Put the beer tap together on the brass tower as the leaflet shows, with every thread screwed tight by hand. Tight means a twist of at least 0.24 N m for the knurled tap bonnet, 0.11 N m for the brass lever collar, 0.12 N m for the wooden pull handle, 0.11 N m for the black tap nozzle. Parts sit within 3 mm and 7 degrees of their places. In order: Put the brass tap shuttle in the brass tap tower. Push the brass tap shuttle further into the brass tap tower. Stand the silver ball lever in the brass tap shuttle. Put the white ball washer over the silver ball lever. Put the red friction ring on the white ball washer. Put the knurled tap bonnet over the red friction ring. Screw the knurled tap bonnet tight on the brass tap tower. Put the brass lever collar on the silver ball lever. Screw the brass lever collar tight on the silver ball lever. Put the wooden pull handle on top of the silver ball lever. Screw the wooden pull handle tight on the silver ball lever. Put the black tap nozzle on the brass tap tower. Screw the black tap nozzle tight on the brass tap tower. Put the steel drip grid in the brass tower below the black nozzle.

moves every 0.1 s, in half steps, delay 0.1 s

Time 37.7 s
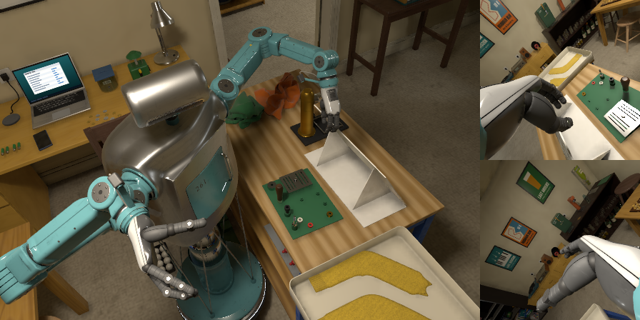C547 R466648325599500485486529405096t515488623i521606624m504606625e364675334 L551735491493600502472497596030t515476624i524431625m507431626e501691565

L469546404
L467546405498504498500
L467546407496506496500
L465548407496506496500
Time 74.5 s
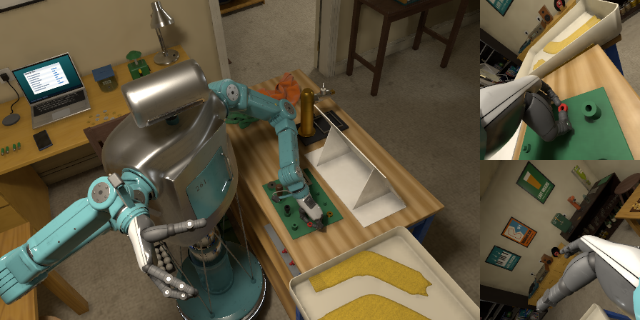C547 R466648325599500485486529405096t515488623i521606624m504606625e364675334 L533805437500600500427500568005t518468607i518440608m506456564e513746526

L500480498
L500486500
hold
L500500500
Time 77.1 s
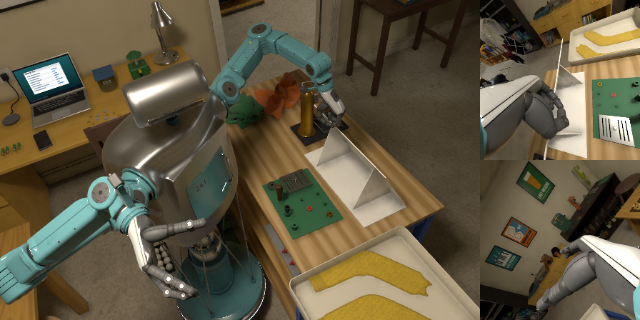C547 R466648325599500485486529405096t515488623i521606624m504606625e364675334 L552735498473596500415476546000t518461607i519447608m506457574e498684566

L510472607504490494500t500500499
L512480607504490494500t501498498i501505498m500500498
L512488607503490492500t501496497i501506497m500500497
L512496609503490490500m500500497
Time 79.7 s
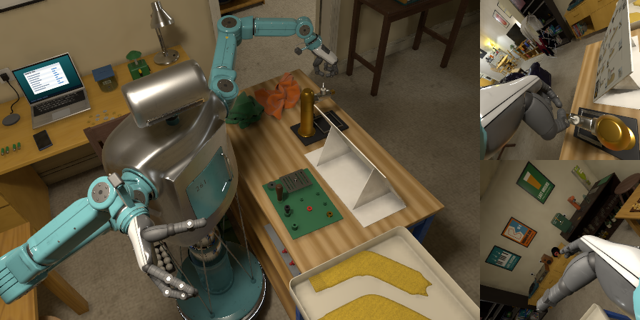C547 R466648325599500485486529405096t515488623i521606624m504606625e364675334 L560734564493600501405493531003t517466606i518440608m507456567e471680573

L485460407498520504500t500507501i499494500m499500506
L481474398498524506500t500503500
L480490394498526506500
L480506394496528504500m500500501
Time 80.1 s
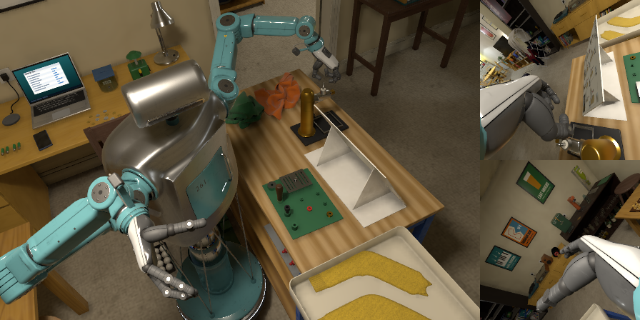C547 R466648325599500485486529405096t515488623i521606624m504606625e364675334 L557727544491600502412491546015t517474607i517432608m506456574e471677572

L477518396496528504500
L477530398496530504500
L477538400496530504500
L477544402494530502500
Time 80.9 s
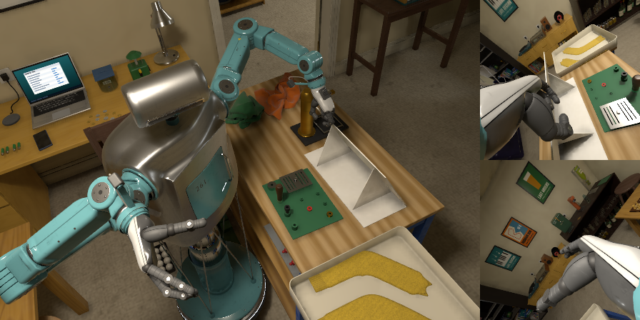C547 R466648325599500485486529405096t515488623i521606624m504606625e364675334 L547742502488599501440492580015t517474607i517432608m506456574e486682570

L476558412496530496500
L478562414494530496500
L478566416496530496500
L478572420496528494500
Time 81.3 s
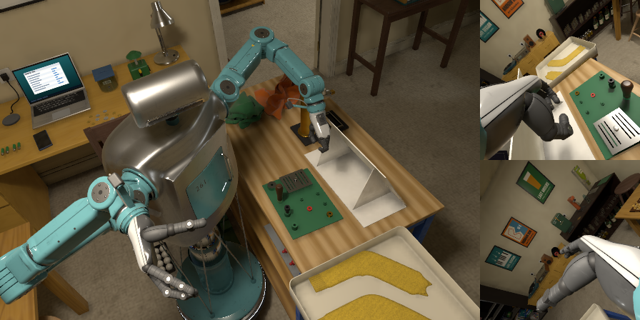C547 R466648325599500485486529405096t515488623i521606624m504606625e364675334 L542755483491600501460495591015t517474607i517432608m506456574e499690566

L480576422496528494500
L481578428496526494500
L481582432499526492500
L481584434499524492500
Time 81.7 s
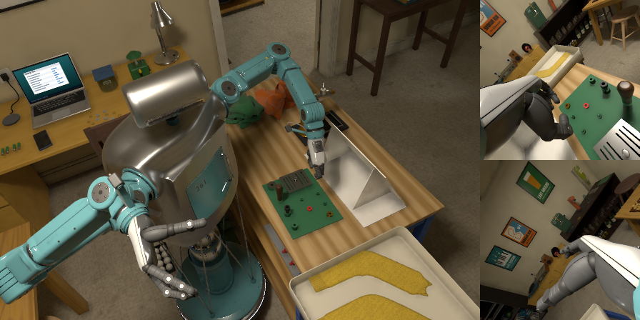C547 R466648325599500485486529405096t515488623i521606624m504606625e364675334 L538771467495600501479498598015t517474607i517432608m506456574e512703557

L482586439498522494500e536560446
L487582455498518496500
L492576471500514496500
L495560486
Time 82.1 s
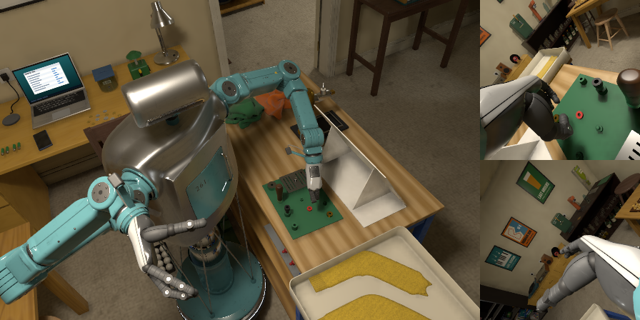C547 R466648325599500485486529405096t515488623i521606624m504606625e364675334 L535789456499600500494500600015t517474607i517432608m506456574e520716546

L498540496500502500500
L500520500
hold
hold
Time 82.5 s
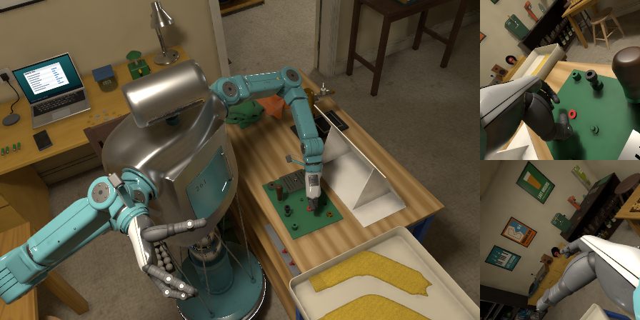C547 R466648325599500485486529405096t515488623i521606624m504606625e364675334 L535797455499600501496499600015t517474607i517432608m506456574e520721543

hold
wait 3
L500518500498500500500
L502534500
L500540502
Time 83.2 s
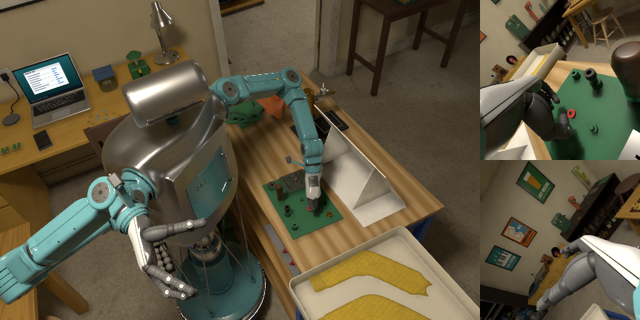C547 R466648325599500485486529405096t515488623i521606624m504606625e364675334 L535799455500600500496500600015t517474607i517432608m506456574e520722543

L500538500
L500532500
L500522500
L500512500500500498500
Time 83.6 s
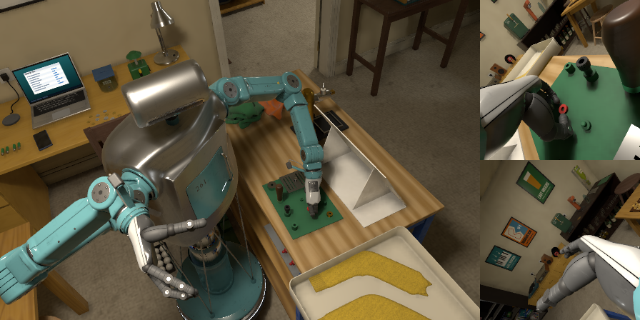C547 R466648325599500485486529405096t515488623i521606624m504606625e364675334 L535806455500600500496500600015t517474607i517432608m506456574e520725541

L500504500
hold
hold
Lt501495499i501505500
hold
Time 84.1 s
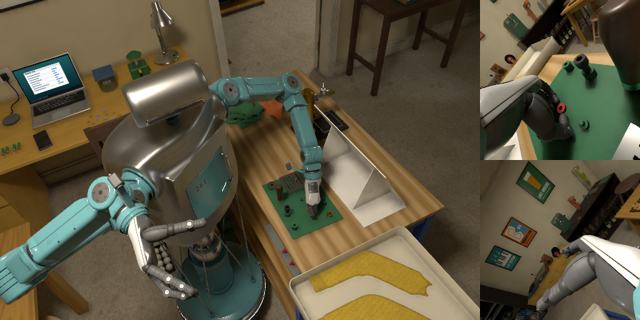C547 R466648325599500485486529405096t515488623i521606624m504606625e364675334 L535807455500600500496500600015t517474607i517432607m506456574e520726540

Lt501495500
Lt500498500i500505500
hold
Lt500499500i500505500
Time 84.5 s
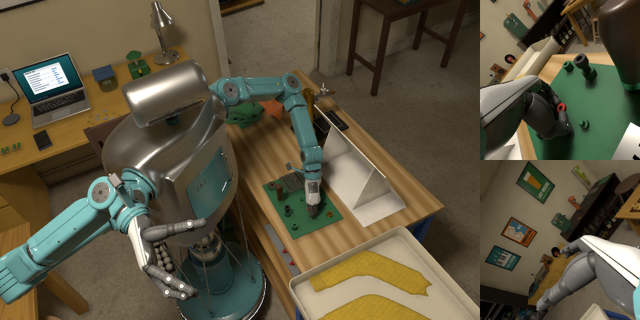C547 R466648325599500485486529405096t515488623i521606624m504606625e364675334 L535807455500600500496500600007t518469606i518438607m506456574e520726540

Lt500501500i500501500
Lt500499499i500502499m500500498
Lm500500497
Lt500496499i500503499m500500497
Lm500500497
Lm500500497
Li501504499m500500497
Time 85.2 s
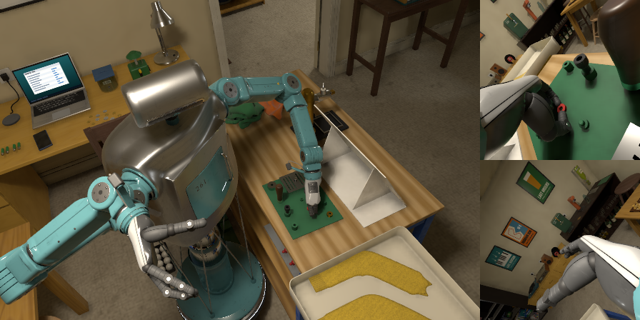C547 R466648325599500485486529405096t515488623i521606624m504606625e364675334 L535807455500600500496500600005t518469606i518440608m506456571e520726540

Lm500500497
Lm500500497
L500500500
L500494500m500499498
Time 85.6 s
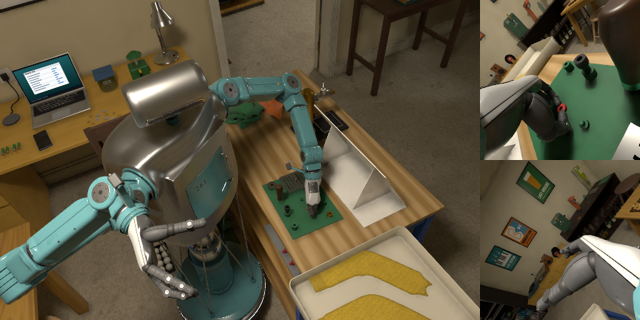C547 R466648325599500485486529405096t515488623i521606624m504606625e364675334 L535807455500600500496500600005t518468606i518440608m506456567e520726540

L500486500
L500480500
L500480500
L500480500
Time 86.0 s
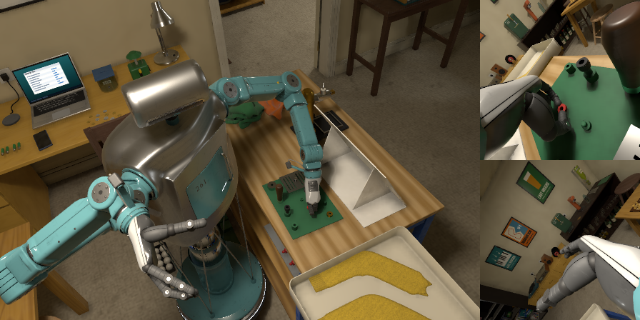C547 R466648325599500485486529405096t515488623i521606624m504606625e364675334 L535805455500600500496500600006t518468607i518440608m506455565e520725541

L500484500
L500492500
hold
hold
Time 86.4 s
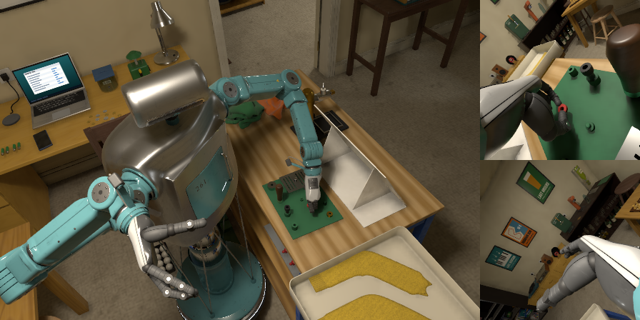C547 R466648325599500485486529405096t515488623i521606624m504606625e364675334 L535801455501600500496500600006t518468607i518440608m506455565e520723542

L493500510502514502500
L489500519502532502500
L484500527504550500500
L482500531506562500500
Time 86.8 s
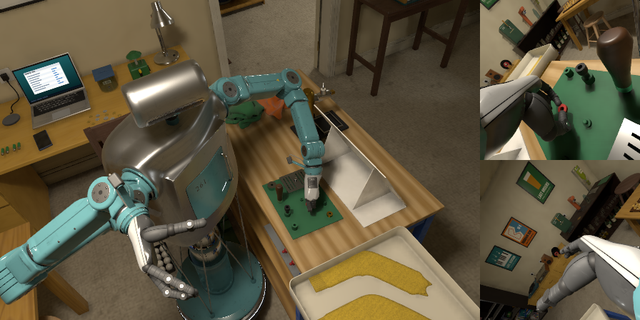C547 R466648325599500485486529405096t515488623i521606624m504606625e364675334 L534801457500600501507499600005t518468607i518440608m506455565e520722542

L480500531506564500500
L482500527504556500500
L486502521502538500500
L491506515502522500500
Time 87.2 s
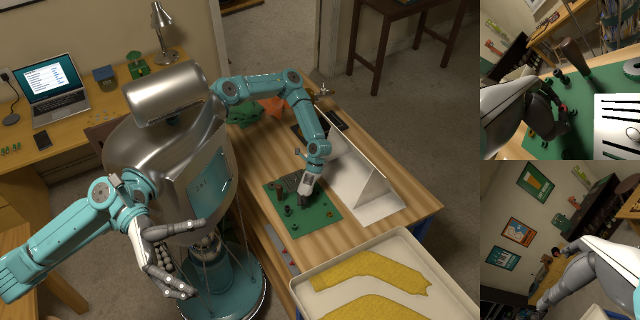C547 R466648325599500485486529405096t515488623i521606624m504606625e364675334 L530801463501600504548496588005t518468607i518440608m506455565e521722541

L495510510502510500500
L498510504502504500500
L500510500
L500510500
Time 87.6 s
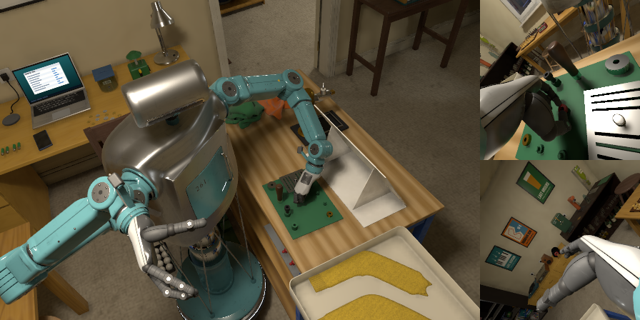C547 R466648325599500485486529405096t515488623i521606624m504606625e364675334 L528803465501600505557495582005t518468607i518440608m506455565e522722540

L500508500t501497498i500504498
L500506500
L500504500
hold
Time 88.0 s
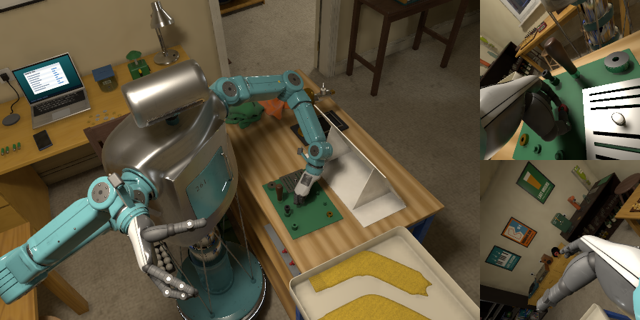C547 R466648325599500485486529405096t515488623i521606624m504606625e364675334 L528805465501600505557495582005t518468607i518440608m506455565e522723540

hold
Lt500499499i500502499
Lt499500500i500501500
Lt500501500i500499500
L500500500500498500500t500502501i500498500
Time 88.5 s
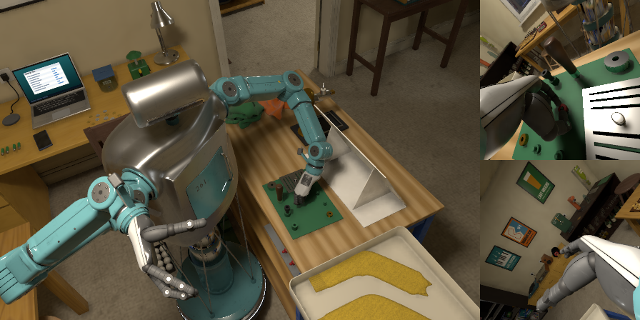C547 R466648325599500485486529405096t515488623i521606624m504606625e364675334 L528805465501600505557495582006t518468607i518440608m506455565e522723540

Lt500503501i499497500
L500502500500500500500t500504500i499497500
L500504502496502500500i499495499m500501503
L500506502494502502500t499502499m500501506
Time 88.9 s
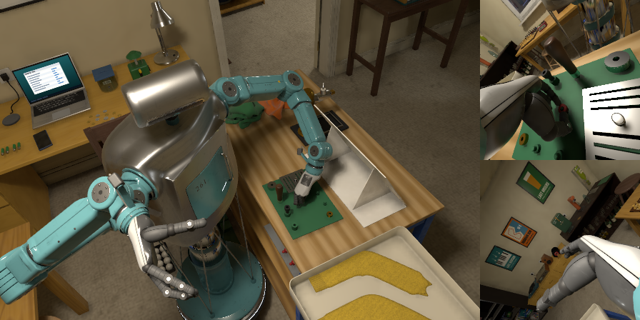C547 R466648325599500485486529405096t515488623i521606624m504606625e364675334 L528805465501600505556495582010t518471607i518437608m506455565e522723540

L502506502494500502500m500500506
L502506500494500502500i500499500m500500506
L500504500496500502500e502496502
hold
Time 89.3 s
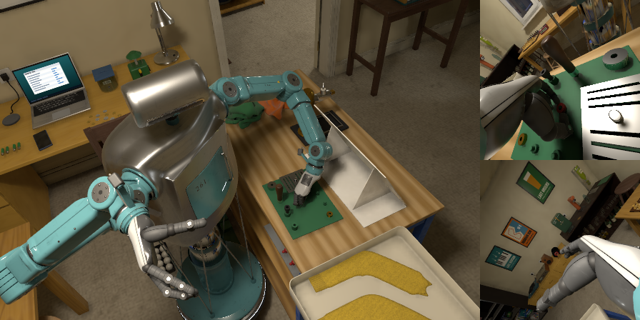C547 R466648325599500485486529405096t515488623i521606624m504606625e364675334 L529806466500600501557499582013t517473606i517433607m506456571e521724540

Lm500500501
Lm500500501
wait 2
Lt500495500i500505500
hold
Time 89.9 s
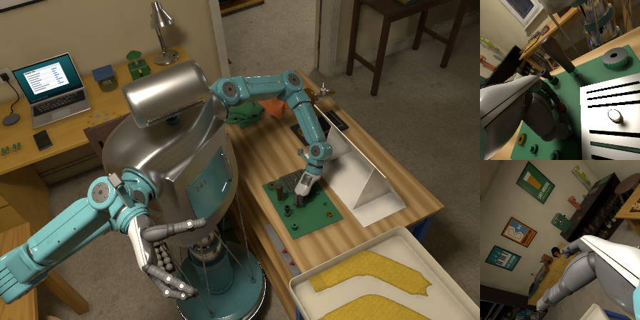C547 R466648325599500485486529405096t515488623i521606624m504606625e364675334 L528806466500600500557500582013t517473606i517433608m506457574e521724540

hold
Li501505500
hold
Lt500502499i500501499
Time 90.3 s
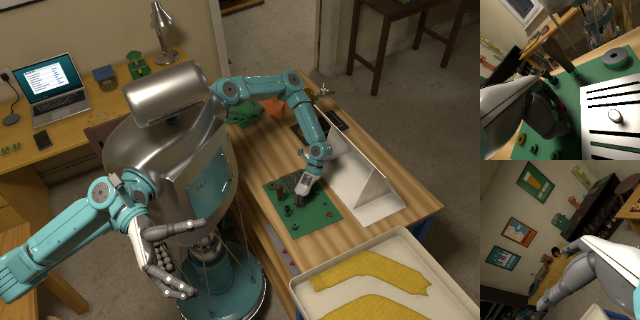C547 R466648325599500485486529405096t515488623i521606624m504606625e364675334 L528806466500600500557500582006t517469607i518438608m506457574e521724540

Lt500499498i500502498m500500498
Lt501498498m500500497
Lt501496499i501504499m500500497
Lm500500497
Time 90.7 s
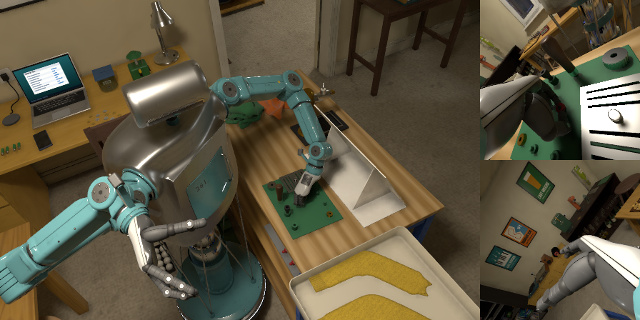C547 R466648325599500485486529405096t515488623i521606624m504606625e364675334 L528806466500600500557500582006t518469605i518439607m506456572e521724540

Lt500497499m500500497
Lt500496499i500504499m500500497
Li500505498m500500497
L500498500m500500497
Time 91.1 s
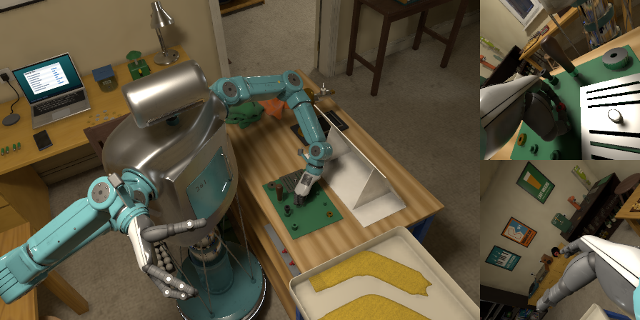C547 R466648325599500485486529405096t515488623i521606624m504606625e364675334 L528806466500600500557500582005t518468606i518439608m506456568e521724540

L500492500
L500482500m500500497
L500474500
L500472500
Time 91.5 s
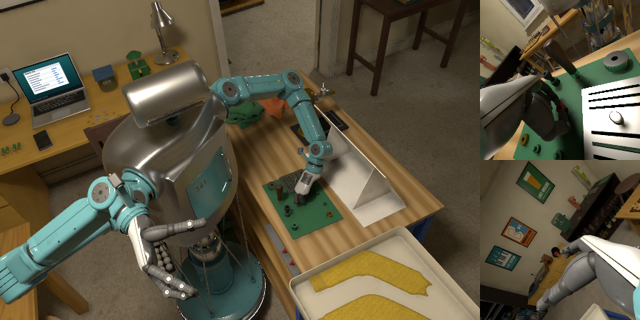C547 R466648325599500485486529405096t515488623i521606624m504606625e364675334 L528804466500600500557500582005t518468606i518440608m506456565e521723541

L500482500m500499498
hold
hold
hold
L502478502
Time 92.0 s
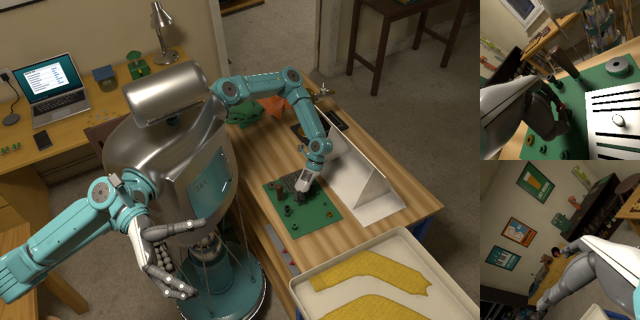C547 R466648325599500485486529405096t515488623i521606624m504606625e364675334 L528801466500600500557500582005t518468606i518440608m506455563e521721542

L503450508500496498500
L510426523500490494500
L519412539501486490500
L524408552501482486500
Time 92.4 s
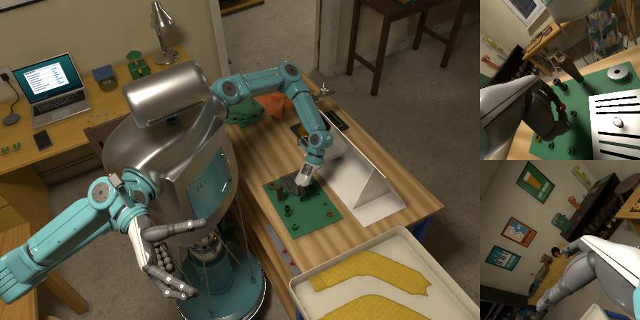C547 R466648325599500485486529405096t515488623i521606624m504606625e364675334 L530791468502600500554499584005t518468606i518440608m506455563e520716546

L528408558501480484500
L528410560501478482500
L528410560501476482500
L527412564499474482500
